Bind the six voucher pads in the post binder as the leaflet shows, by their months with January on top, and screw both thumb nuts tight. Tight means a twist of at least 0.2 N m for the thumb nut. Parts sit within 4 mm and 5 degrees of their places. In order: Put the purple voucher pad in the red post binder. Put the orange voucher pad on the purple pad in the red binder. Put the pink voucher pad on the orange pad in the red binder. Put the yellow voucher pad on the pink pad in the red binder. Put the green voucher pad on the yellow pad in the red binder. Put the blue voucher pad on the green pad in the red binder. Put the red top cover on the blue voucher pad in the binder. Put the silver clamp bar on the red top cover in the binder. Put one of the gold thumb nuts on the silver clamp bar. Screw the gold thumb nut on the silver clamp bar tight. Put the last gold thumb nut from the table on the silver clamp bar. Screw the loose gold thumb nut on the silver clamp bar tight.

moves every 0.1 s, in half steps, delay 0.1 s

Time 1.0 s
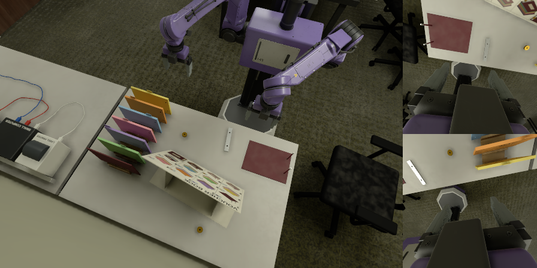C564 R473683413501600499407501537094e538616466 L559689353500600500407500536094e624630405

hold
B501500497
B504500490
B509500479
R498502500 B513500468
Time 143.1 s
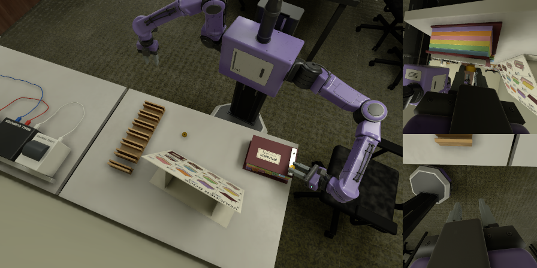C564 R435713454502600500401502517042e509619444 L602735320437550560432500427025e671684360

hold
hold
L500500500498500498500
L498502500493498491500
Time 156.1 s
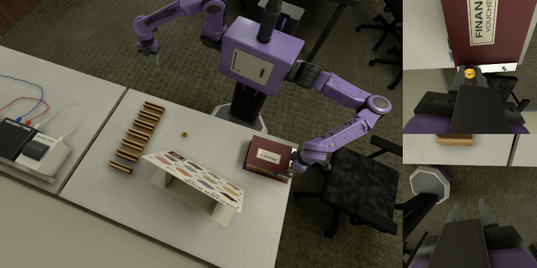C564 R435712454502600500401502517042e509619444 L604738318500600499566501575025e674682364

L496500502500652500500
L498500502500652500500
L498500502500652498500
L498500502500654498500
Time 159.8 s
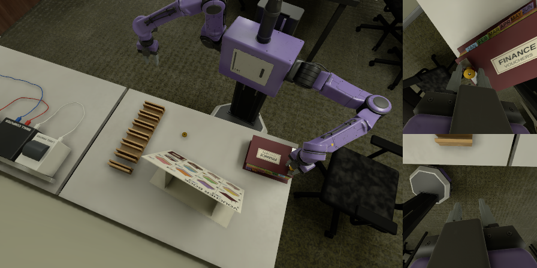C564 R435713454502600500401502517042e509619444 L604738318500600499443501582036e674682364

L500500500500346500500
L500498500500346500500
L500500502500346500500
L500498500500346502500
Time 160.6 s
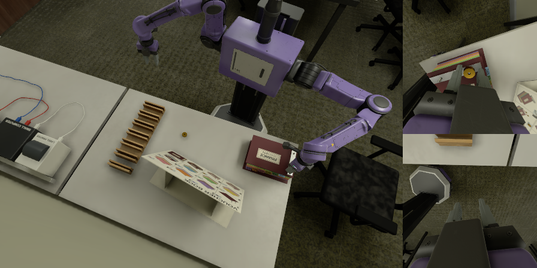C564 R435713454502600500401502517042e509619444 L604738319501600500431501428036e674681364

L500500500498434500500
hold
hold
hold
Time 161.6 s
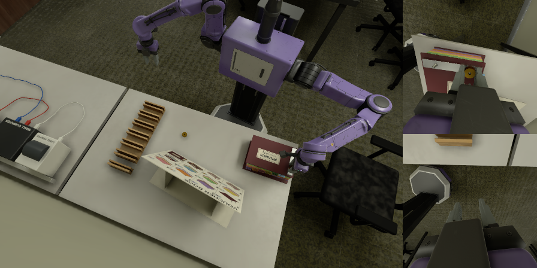C564 R435713454502600500401502517042e509619444 L604738319501600500465500406025e674681364

L500500500500518500500
L500500500500564500500
L500500500500610500500
L500500502500640500500
L500500502500650500500
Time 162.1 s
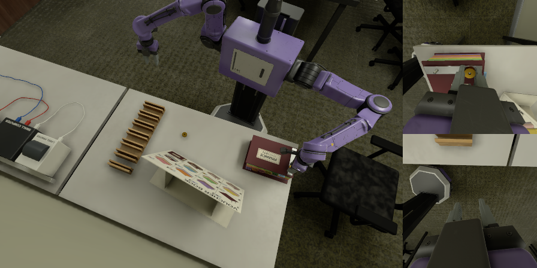C564 R435713454502600500401502517042e509619444 L604738319501600500440500420025e674681364

L500500502500654500500
L498500502500654500500
L498500502500654502500
L498500502500654502500
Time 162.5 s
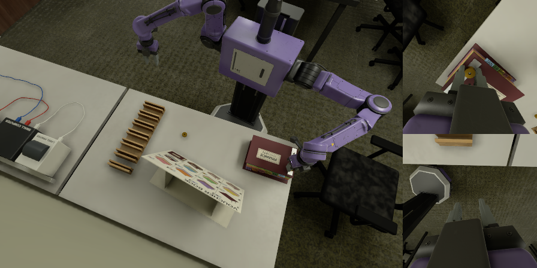C564 R435713454502600500401502517042e509619444 L604738319500600499400500495025e674682364

L498500502500654502500
L498500504500654500500
L498502504502654500500
L498502504502654500500
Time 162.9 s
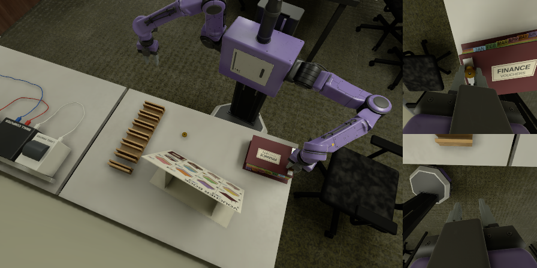C564 R435713454502600500401502517042e509619444 L604738318499600499433500574025e675682365

L498500504502654500500
L500500504502654502500
L500500504502654502500
L500500504502654500500
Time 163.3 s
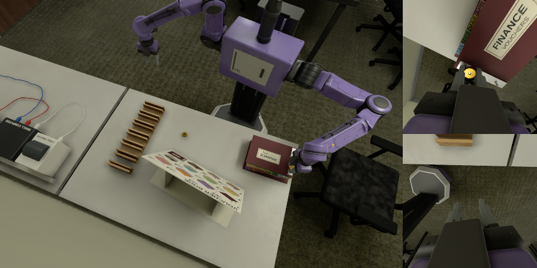C564 R435713454502600500401502517042e509619444 L604738318499600500515500599025e674682364

L500502504500654500500
L500502504500656500500
L500500504500656500500
L500500504500654500500
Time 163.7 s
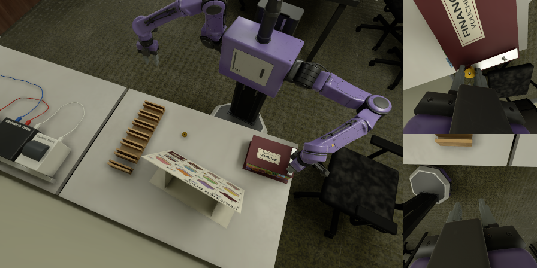C564 R435713454502600500401502517042e509619444 L604738318500600501586500551025e674681364

L500500504502654500500
L500500504502654500500
L500500502502654500500
L500500502500654500500
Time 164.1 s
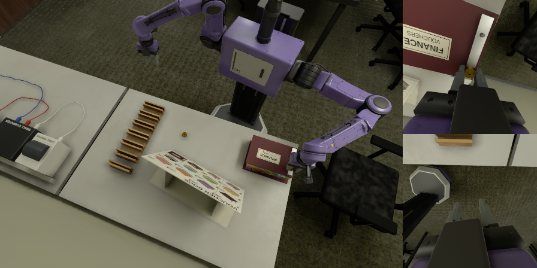C564 R435713454502600500401502517042e509619444 L603738318500600501594500465025e674681364

L500500502500654500500
L500502502500636500500
L500502502500590500500
L500500502502544500500
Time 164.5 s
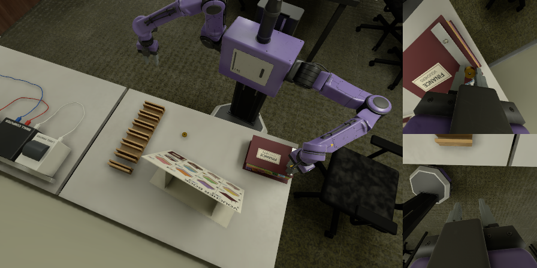C564 R435713454502600500401502517042e509619444 L603738319501600500534500406025e674681364

hold
hold
hold
L502500502500500500515
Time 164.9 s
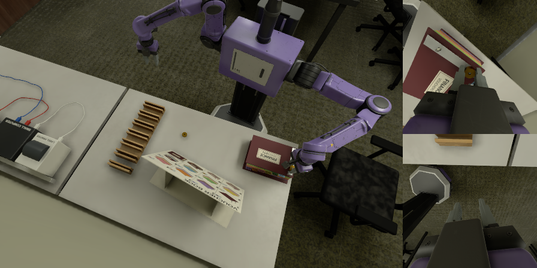C564 R435713454502600500401502517042e509619444 L603738319501600500515500401025e674681364

L502500502500500500511
L500500500500496500500
L500500500500460500500
L500500500500412500500
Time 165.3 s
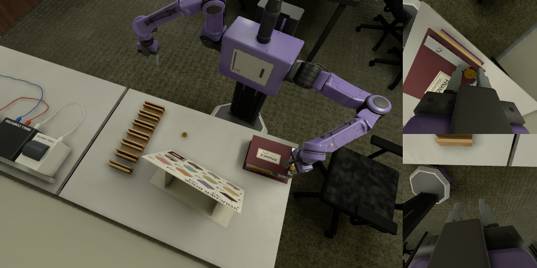C564 R435713454502600500401502517042e509619444 L604738319501600500515500401036e674682364

L500500500500372500500
L500500500500354500500
L500500500500348500500
L500500500500346500500
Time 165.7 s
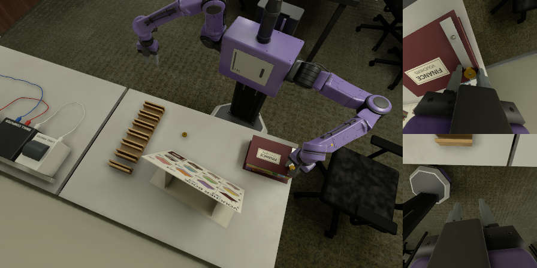C564 R435713454502600500401502517042e509619444 L603738319501600501568500427036e674681364

L500498500498346500500
L500498500498346500500
L500500502500346500500
L500498500500346500500
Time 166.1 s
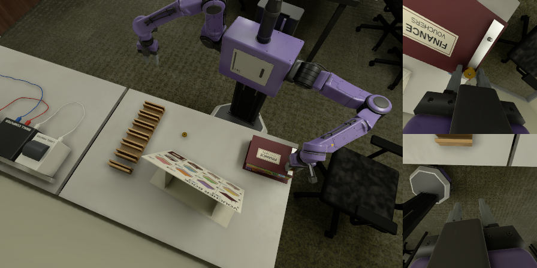C564 R435713454502600500401502517042e509619444 L603738318500600500600500507036e674681364

L500500500500346500500
L500498500500346498500
L500500500500346500500
L500500502500346500500e502506498
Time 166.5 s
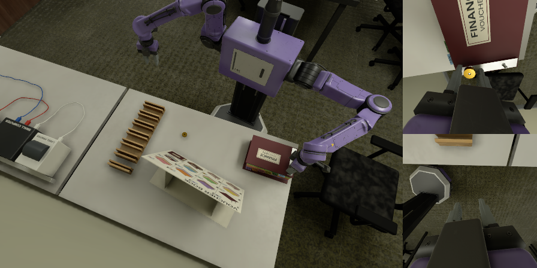C564 R435713454502600500401502517042e509619444 L604738318500600500558500582036e674681364

L500500500500348500500
L500500500500348500500
L500500500500346500500
L500500502500346500500
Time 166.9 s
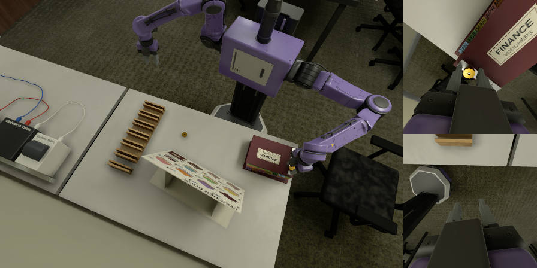C564 R435713454502600500401502517042e509619444 L604738318500600500474500597036e674681364

L500498502500346500500
L500498500500346500500
L500500500502346500500
L500500500502346500500
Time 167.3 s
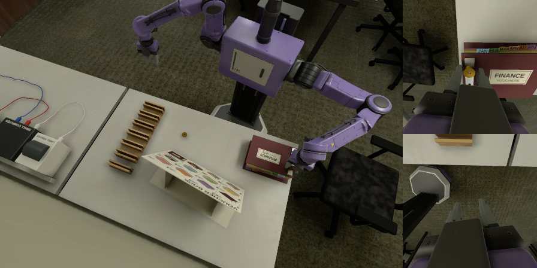C564 R435713454502600500401502517042e509619444 L604738319500600500409500541036e674681364

L500500500500346500500
L500500500500346500500
L500498500500346500500
L500500500500350500500
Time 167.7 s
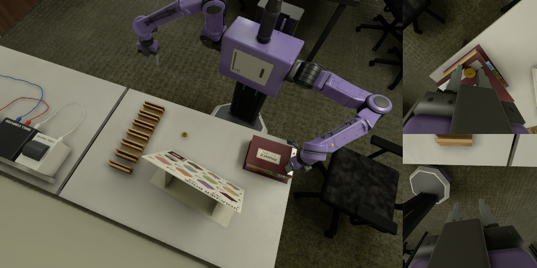C564 R435713454502600500401502517042e509619444 L604738319500600500411500455036e674681364

L500500500500386500500
L500500500500434500500
hold
hold
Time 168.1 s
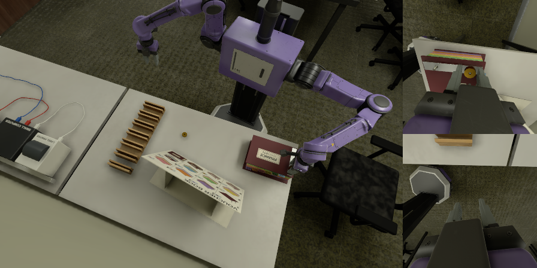C564 R435713454502600500401502517042e509619444 L604738319500600500461500408036e674681364

hold
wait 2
L500500500500500500464
hold
hold
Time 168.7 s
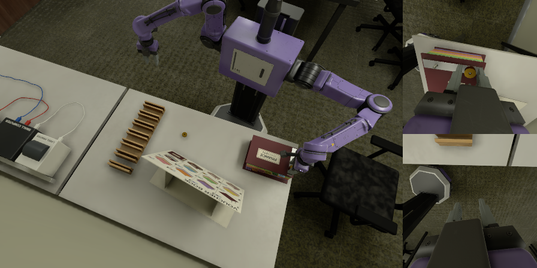C564 R435713454502600500401502517042e509619444 L604738319500600501464500407028e674681364

hold
L500500502500520500500
L500500500500564500500
L500500500500610500500
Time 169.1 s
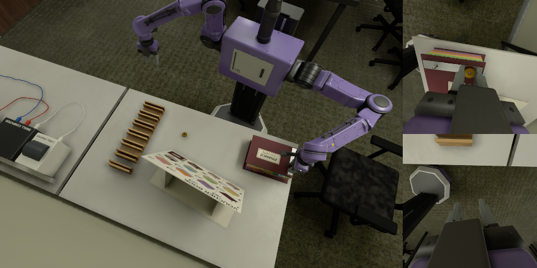C564 R435713454502600500401502517042e509619444 L604738319500600500459500409025e674681364

L500500500500640500500
L500500500500650500500
L500500498500652500500
L500500498500654500500
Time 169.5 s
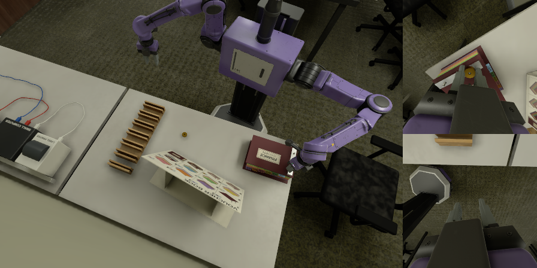C564 R435713454502600500401502517042e509619444 L604738319500600500407500463025e674681364

L500500498500654500500
L500500496500654500500
L498500496500654500500
L498500498500654500500
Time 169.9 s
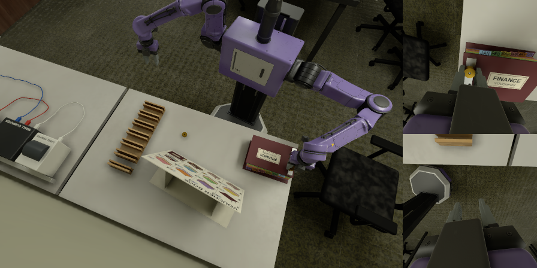C564 R435713455502600500401502517042e509619444 L605738319500600500413500549025e674681364

L498500498500654500500
L496500498500654500500
L496500498500654500500
L496500498500652500500
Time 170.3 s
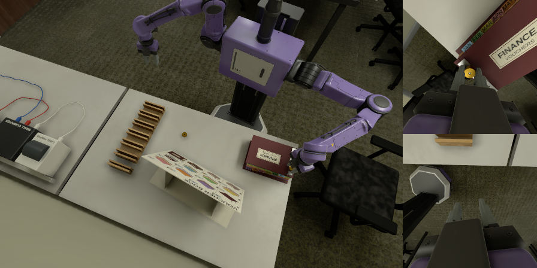C564 R435712454502600500401502517042e509619444 L604738318500600500482500598025e674681364

L496500500500652500500
L496500500500654500500
L496500502500654500500
L496500502500654500500
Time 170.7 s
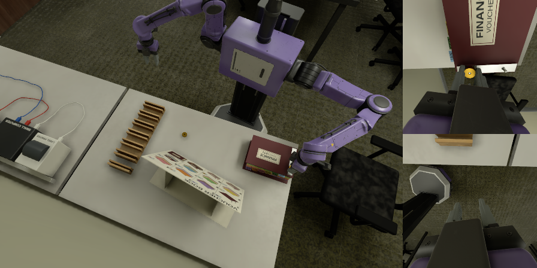C564 R435712454502600500401501517042e509619444 L604738318500600499565500576025e674681364

L496500502500654500500
L496500502502654500500
L496500502502654500500
L496500504502654500500
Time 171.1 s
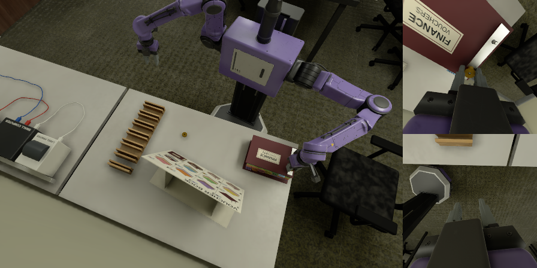C564 R435712454502600500401501517042e509619444 L603738318500600500600500498025e674681364

L498500504500654500500
L498502504500654500500
L498502504500654500500
L498502504502636500500
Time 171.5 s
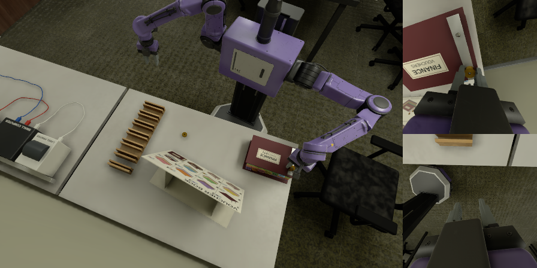C564 R435713454502600500401502517042e509619444 L603738319500600500562500421025e674681364

L500502504502590500500
hold
hold
hold
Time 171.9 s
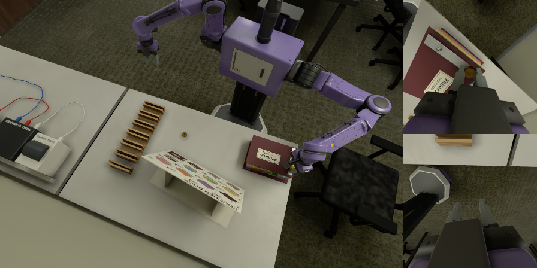C564 R435713454502600500401502517042e509619444 L603738319500600500516500401025e674682364

hold
L500500500500500500500
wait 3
L500500500500500500514
L500500500500500500511
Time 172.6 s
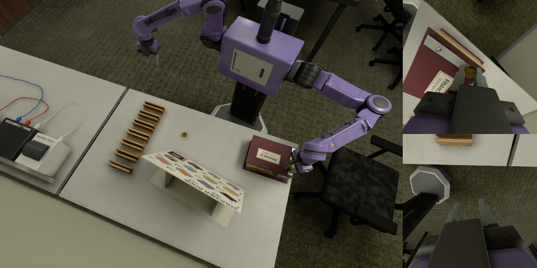C564 R435713454502600500401502517042e509619444 L603738319500600500515500401025e674682364

hold
hold
L500500502500490500500
L500500502502452500500
